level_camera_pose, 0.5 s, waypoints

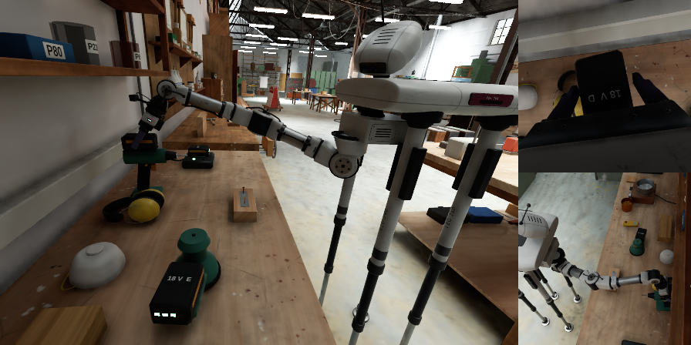R -439 243 861, -51 85 -12, -23 0 97, 96. Camera 465, 2 37 93, 100 -5 0
R390561465449585488477500597096

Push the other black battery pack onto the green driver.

R411550470
